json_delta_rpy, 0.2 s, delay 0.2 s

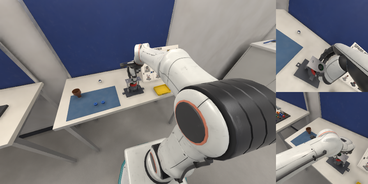R 599 30 137, 0 -1 -100, 99 11 0, 48, tips 22 31 176, 34 101 178, 9 101 178, -14 61 80, -31 59 72. Camera 19 136 592, 68 -17 -72, -25 -97 0

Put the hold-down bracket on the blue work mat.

{"arm": {"position": {"x": -0.1, "y": -0.1, "z": 1.4}, "grip": 0.25}}
